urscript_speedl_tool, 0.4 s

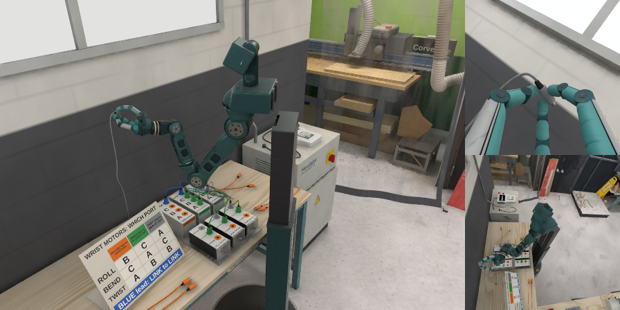R -505 568 1423, -90 -36 24, 31 -15 94, 17, tips 0 -17 151, 16 9 152, -13 8 151. Base. Camera 1252, -1 48 88, 100 2 0

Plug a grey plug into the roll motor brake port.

speedl(in_tool([0.107, 0.025, 0.036, -0.03, 0.17, 0.01]), a=5)
rq_move(251)
set_thumb([0.000, 0.000, 0.000])
set_index([0.000, 0.000, 0.000])
set_middle([0.000, 0.000, 0.000])
set_base([0.000, 0.000, 0.000])
